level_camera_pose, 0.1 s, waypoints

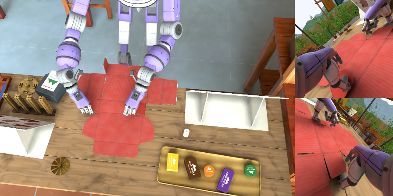R -340 1365 691, 3 100 -6, 59 -7 -80, 27, tips 15 17 107, 16 76 107, 6 43 74, -10 40 66. L -105 1350 672, -9 98 -15, 49 18 85, 27, tips 16 -18 106, 16 -76 107, 6 -43 74, -10 -40 66. Base. Camera 2142, -1 88 48, 100 2 0
R415841423503600494559493420027t500500500i500500500m500500500r500500500 L474838418491598485549518585027t500500500i500500500m500500500r500500500 B500500500

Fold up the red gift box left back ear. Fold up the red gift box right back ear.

R418835422504600494559493420027t503501500r501500499 L474839418491598485549518585028t502502500r500500501
